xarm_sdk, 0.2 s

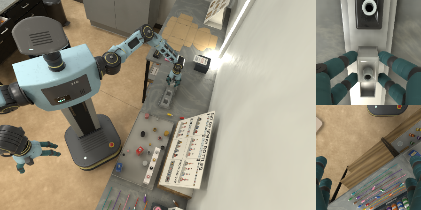R 357 -201 399, 0 0 -100, 0 100 0, 112, tips 19 -66 131, 19 66 131, -19 66 131, -19 -66 131. L 107 685 64, 0 0 -100, 77 64 0, 27, tips 19 21 131, 19 -22 131, -19 -22 131, -19 21 131. Base. Camera 711 15 1198, -37 35 -86, 51 85 13
right.set_servo_cartesian([357.2, -201.4, 398.9, -180.0, -0.1, -179.9])
right.set_gripper_position(850)
right.move_thumb(18.6, -65.8, 131.2)
right.move_index(18.6, 65.7, 131.2)
right.move_middle(-18.6, 65.7, 131.2)
right.move_ring(-18.6, -65.7, 131.2)
left.set_servo_cartesian([107.1, 684.7, 64.5, 180.0, -0.2, 130.0])
left.set_gripper_position(203)
left.move_thumb(18.6, 20.7, 130.7)
left.move_index(18.6, -22.1, 131.3)
left.move_middle(-18.6, -22.0, 131.1)
left.move_ring(-18.6, 20.9, 130.9)
base.move(0.0, 0.0, 0.0)

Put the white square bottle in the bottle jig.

right.set_servo_cartesian([357.2, -201.3, 398.9, -180.0, 0.0, -179.9])
left.set_servo_cartesian([107.8, 684.7, 67.5, 180.0, -0.2, 130.0])
left.set_gripper_position(280)
left.move_thumb(18.6, 28.3, 130.7)
left.move_index(18.6, -29.0, 131.3)
left.move_middle(-18.6, -28.8, 131.1)
left.move_ring(-18.6, 28.4, 130.9)
